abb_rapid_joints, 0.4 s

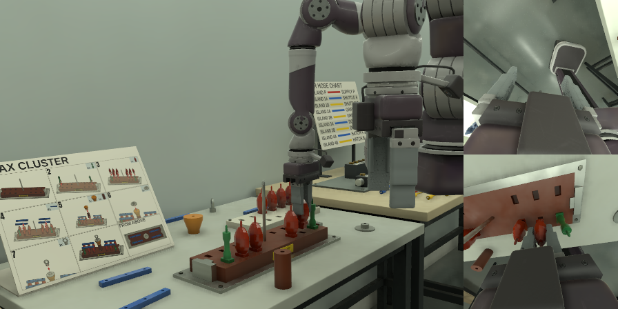R joints 3 8 57 113 2 2 36, 284 -201 924, 0 0 -100, -66 -75 0, 24. L joints 51 3 18 124 1 35 -52, 240 409 1093, 1 -1 -100, 0 -100 1, 94. Torso joints 800. Base. Camera 425 1041 1222, 3 -99 -12, -100 -3 -3
T_ROB_R: MoveAbsJ [3.2,7.5,57.4,112.9,2.2,2.1,35.9], vmax, fine, tool0;
T_ROB_R: g_MoveTo 23.9;
T_ROB_L: MoveAbsJ [51.3,3.4,17.8,123.5,1.0,35.4,-52.2], vmax, fine, tool0;
T_ROB_L: g_MoveTo 94.0;
Set_torso [800.3];
Set_base [0.0,0.0,0.0];

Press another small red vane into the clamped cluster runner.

T_ROB_R: MoveAbsJ [3.0,16.3,54.3,113.2,-1.1,-3.9,39.3], vmax, fine, tool0;
T_ROB_R: g_MoveTo 0.0;
T_ROB_L: MoveAbsJ [51.3,2.9,19.3,122.8,1.1,35.1,-52.2], vmax, fine, tool0;
Set_torso [802.7];
